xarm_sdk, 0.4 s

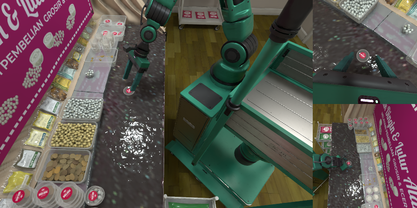R 565 360 51, 8 45 -89, 97 -25 -4, 86. Camera 52 652 711, 40 -38 -83, -68 -73 1
arm.set_servo_cartesian([565.0, 360.3, 51.3, -177.5, -27.4, 74.5])
arm.set_gripper_position(571)

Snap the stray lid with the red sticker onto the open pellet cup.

arm.set_servo_cartesian([560.4, 380.0, 34.9, -180.1, -24.0, 72.0])
